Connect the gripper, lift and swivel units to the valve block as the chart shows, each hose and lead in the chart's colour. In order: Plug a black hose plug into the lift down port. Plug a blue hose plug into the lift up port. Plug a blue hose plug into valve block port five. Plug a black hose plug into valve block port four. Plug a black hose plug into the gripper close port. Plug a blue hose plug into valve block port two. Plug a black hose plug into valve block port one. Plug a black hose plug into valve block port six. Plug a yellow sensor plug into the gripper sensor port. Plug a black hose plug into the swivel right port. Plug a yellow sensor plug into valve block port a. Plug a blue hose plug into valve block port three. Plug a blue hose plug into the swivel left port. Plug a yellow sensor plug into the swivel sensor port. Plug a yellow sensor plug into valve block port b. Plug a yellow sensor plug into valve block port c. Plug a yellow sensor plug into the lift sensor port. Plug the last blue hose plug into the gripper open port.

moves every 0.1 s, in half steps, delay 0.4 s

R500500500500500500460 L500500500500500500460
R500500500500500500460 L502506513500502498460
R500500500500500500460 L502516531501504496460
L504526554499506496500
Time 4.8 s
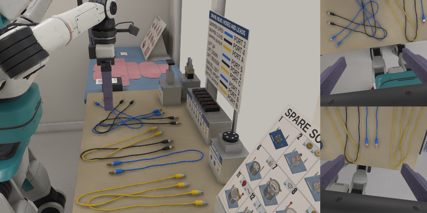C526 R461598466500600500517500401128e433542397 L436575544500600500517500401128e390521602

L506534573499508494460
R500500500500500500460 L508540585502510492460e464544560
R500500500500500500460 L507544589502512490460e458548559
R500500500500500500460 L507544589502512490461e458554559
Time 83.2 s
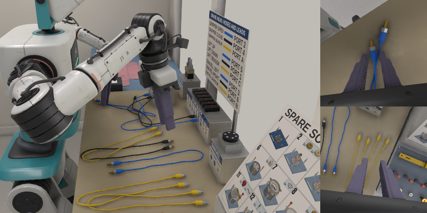C526 R505602434518598508540500408027e447566377 L431664596483598491519512597027e381579642

hold
hold
hold
hold
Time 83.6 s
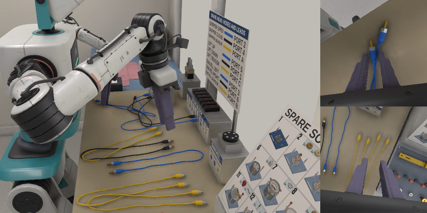C526 R505602434518598508540500408027e447566377 L430664596482598491519512597013e381579642

hold
L502478502
L504456503500498500500
L515444496500490500500
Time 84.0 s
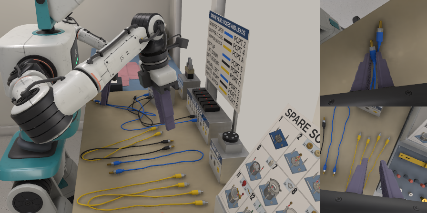C526 R505602434518598508540500408027e447566377 L430664597482598491519512597012e381579642

L524446492502480500500
L533462487502470502500
L535480483500464502500
L535490483500464500500
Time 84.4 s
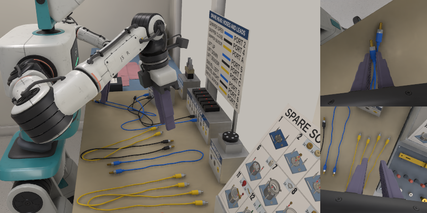C526 R505602434518598508540500408027e447566377 L430659597482598491519512597012e380578642

L535494485502464498500
L535498483502462500500
L535500483500462500500
L535500483500464500500
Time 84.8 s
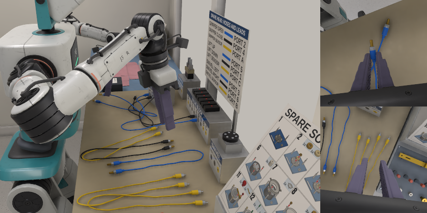C526 R505602434518598508540500408027e447566377 L437650594483598488498512599012e385578642

L535500485502462500500
L537500486502462498500
L537500486502464498500
L535500485500464500500e528494501
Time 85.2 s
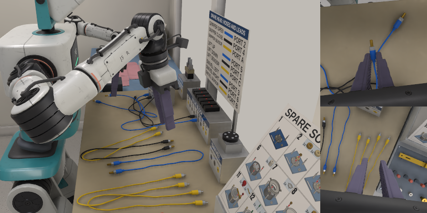C526 R505602434519598508540500408027e447566377 L444650591487598485470510595012e391579643

L535500485500462500500
L535500485502462500500
L535500483502462500500
L535500485500462500500
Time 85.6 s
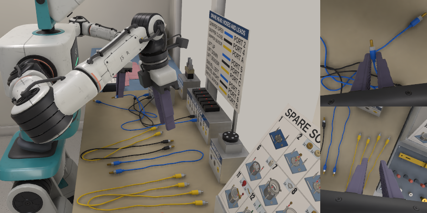C526 R505602434519598508540500408027e447566377 L452650588491598483444509583012e397579643

L535500485500462500500
L533500485500464500500
L533500483500464502500
L535500485500462502500e531494495
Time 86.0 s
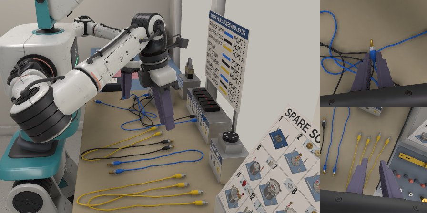C526 R505602434518598508540500408027e447565377 L460650584496598482423508563012e404579642

L535500485500462500500
L533498485500462500500
L533500485500464500500
L535500485500464500500
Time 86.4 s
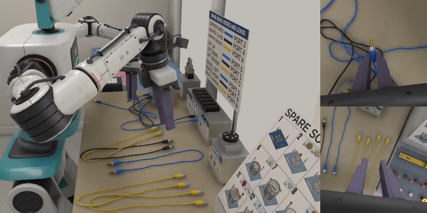C526 R505602434519598508540500408027e447565377 L467650581500598482408507539012e410579641

L535500485500462502500
L533500485500462502500
L533500485500462500500
L535500487500462500500
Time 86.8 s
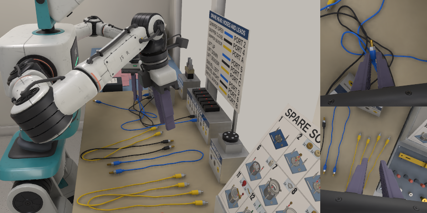C526 R505602434519598508540500408027e447565377 L476650577505598483401506508012e418578639

L534500489500464500500e531494487
L534500489500464500500e531492487
L536500490500462500500
L536500490498462500500
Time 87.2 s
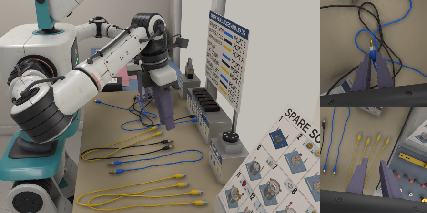C526 R505602434519598508540500408027e447565377 L482650574508598484402505482012e423579637

L534500489498464500500
L534500491500464500500
L536500492500462502500
L536500492498462502500
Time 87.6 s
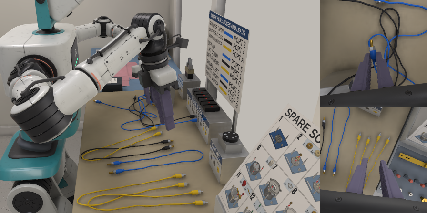C526 R505602434519598508540500408027e447565377 L490650572511598487411505455012e429578634

L535500494498462500500
L535498496500464500500
L537498496500464500500e530494479
L537500494498462500500e526494478
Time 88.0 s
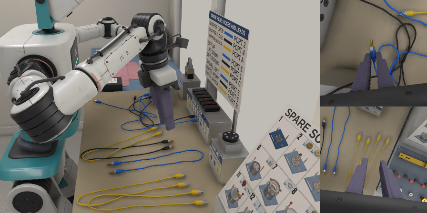C526 R505602434519598508540500408027e447565377 L498650570514599490427503432012e436578630

L537500494498462500500e526498478
L535500496500464500500e529498474
L535498496500464500500
L537498494498462498500
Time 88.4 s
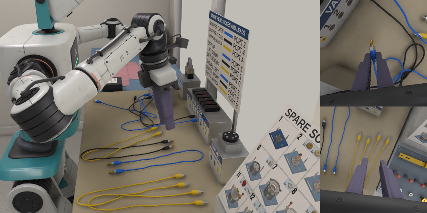C526 R505602434519598508540500408027e447565377 L506650569516599493449502414012e442578626

L535500496498464498500
L521502497500478500500
L506500499500494500500
hold
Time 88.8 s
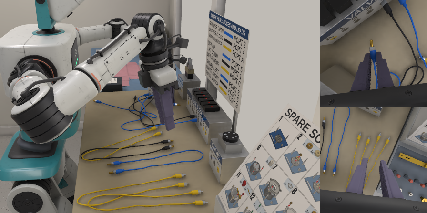C526 R505602434518598508540500408027e447566377 L514650567516599497476501403012e448577621

hold
hold
L514502498500484500500
L527504496500470502500
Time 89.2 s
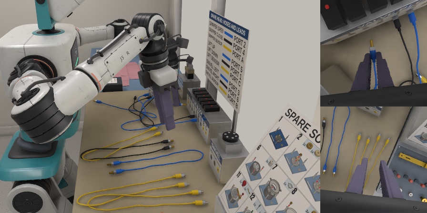C526 R505602434518598508540500408027e447566377 L518650567517599500493501400012e451578617

L529508495498470502500
L523514496498476500500
L514524498500486498500
L508530499500492498500
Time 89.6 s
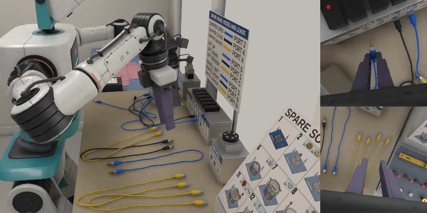C526 R505602434519598508540500408027e447566377 L519650567517598500497501400012e452578616

L504520501
L500508500
hold
hold
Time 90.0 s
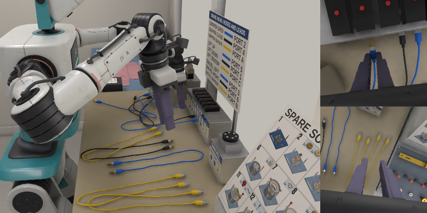C526 R505602434519598508540500408027e447566377 L524653566516599502515500401012e456580612

L500498500501500496500e500490502
L500498500501500492500
L500498500502500488500
L500500502502500488500
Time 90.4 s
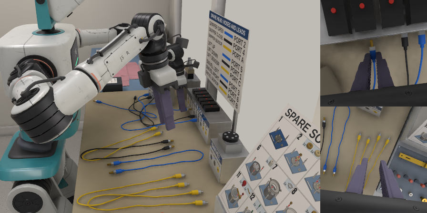C526 R505602434519598508540500408027e447566377 L525656566517599502517500401012e456581611

L502500500502500488500
L500500500502500488500
L500500500502500488500
L500498500502500488500
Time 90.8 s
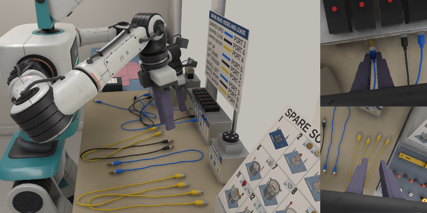C526 R505602434518598508540500408027e447565377 L525655566522598504517500401012e454580613

L500498500504500488500
L500498500502500488500
L500500500502500490500
L500500500501500492500
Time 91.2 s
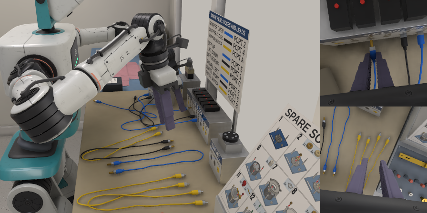C526 R505602434518598508540500408027e447565377 L525655566531595505517500401012e452580616

hold
L502498500500500498500
L504500501
L506500501
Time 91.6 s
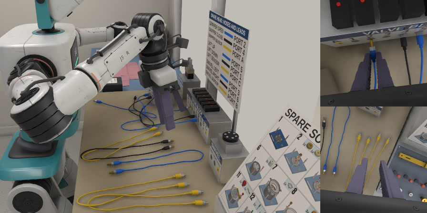C526 R505602434518598508540500408027e447565377 L525655566539592507517500401012e450581618

L510500502
L512500502
L510500502
hold
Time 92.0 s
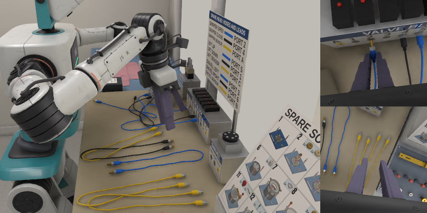C526 R505602434518598508540500408027e447565377 L525655566541591507517500401012e450581618

hold
L514500502501500496500
L518500503
L524498504
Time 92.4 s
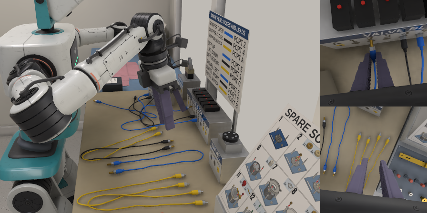C526 R505602434519598508540500408027e447565377 L526655566540591507517500401012e451581617

L528496505501500494500
L532494505
L534492506502500490500
L536488506
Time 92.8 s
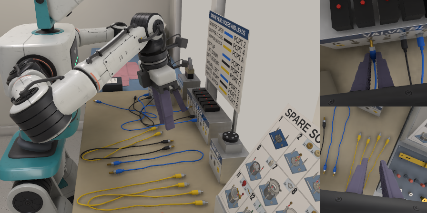C526 R505602434519598508540500408027e447565377 L526655566540591507517500401012e451581617

L534486506
L532484505500500488500
hold
L522480504499500492500
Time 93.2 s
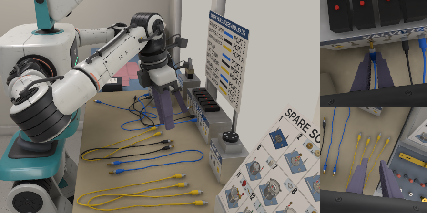C526 R505602434519598508540500408027e447565377 L527657566539592508517501401013e452582616

L514480502501500494500
L510480502501500496500
L506482501
hold
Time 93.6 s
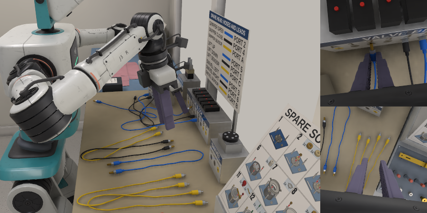C526 R505602434519598508540500408027e447565377 L528658567540591507517501401012e452582616

hold
hold
hold
hold
